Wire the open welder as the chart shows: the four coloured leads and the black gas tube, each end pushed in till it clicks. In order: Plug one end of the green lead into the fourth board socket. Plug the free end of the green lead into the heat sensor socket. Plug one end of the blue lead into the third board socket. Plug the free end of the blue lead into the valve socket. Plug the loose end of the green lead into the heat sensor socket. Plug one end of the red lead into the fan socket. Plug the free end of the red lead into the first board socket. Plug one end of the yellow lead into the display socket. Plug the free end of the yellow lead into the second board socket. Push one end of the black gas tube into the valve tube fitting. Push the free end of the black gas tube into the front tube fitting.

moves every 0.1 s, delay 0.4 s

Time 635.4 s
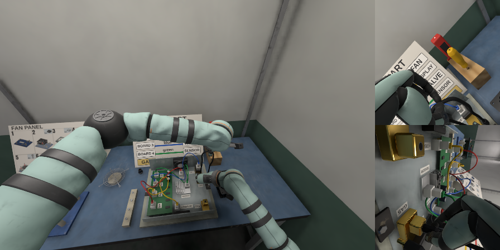C535 R517640344491566574401499489001t512529604i514548605m506538552e579623254 L524600344501600500513500401000t515468591i516454592m505463553e454541307

R503488488t501500500i500499499 L503498498
R504487487t501498500i500501499 L502498498
R507489489t500492500i499508500m500500502 L502498499
R510493492t500497500i499503500m500499506 L502498500
R513494494500500501500t500493500i499507500m500499504
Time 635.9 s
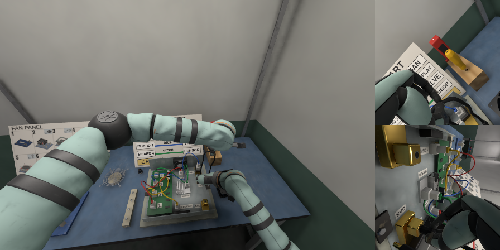C535 R518637340491566574401499489003t512528604i514550606m506538552e579624251 L526600345501600500513500401000t515468591i516454592m505463553e456542307

R516494495t501494500i500506500m500499506
R516497496500500501500i500506500
R515500499m500500504
R512500501500500501500t500498500m500500503e505498498
R509501501
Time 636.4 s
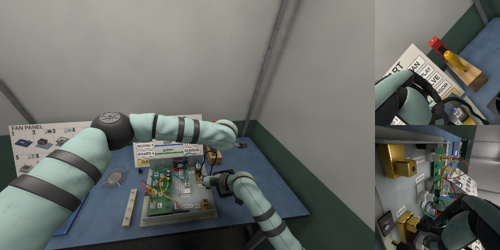C535 R524634336491566575401498489014t512521604i513558605m506536558e585623248 L527600345501600500513500401000t515468591i516454592m505463553e457542307

R504501500
hold
hold
R499498499
hold
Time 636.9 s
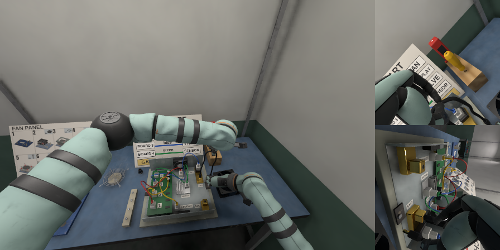C535 R531635337490566574401497489019t513517604i513561605m506536562e589623246 L527600345501600500513500401000t515468591i516454592m505463553e457542307

hold
L498498499
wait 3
R499501502499500500500t500501500
R499504506t500502500i500498500
R499507509499500500500t500505499i500495499m500500499 L499498499
R498508510t500501500i500498500m500501500
